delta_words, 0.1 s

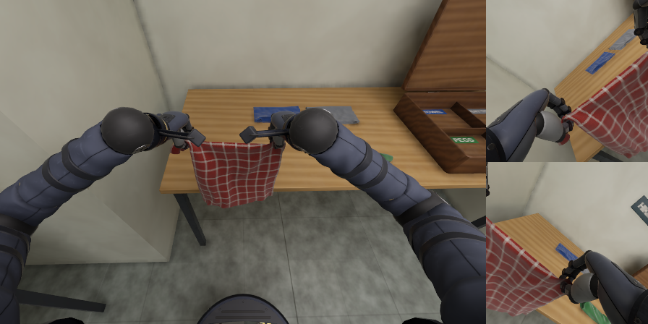R 90 382 384, 0 98 21, -7 -21 97, 0, tips 16 42 123, 24 54 125, 6 54 124, -10 43 56, -22 42 51. L -153 380 382, 0 98 21, -13 21 -97, 0, tips 16 -42 122, 23 -55 124, 6 -53 123, -10 -43 56, -22 -41 51. Base. Head 0 50. Camera 681, 0 77 64, 100 0 0

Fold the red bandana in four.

R up 2 near 3 tipaway 0t501508497i499495498m500497499r500500500l501499501 L up 2 near 3 tipaway 0t501494498i499505498m500502499r500501500l500500500 E500501
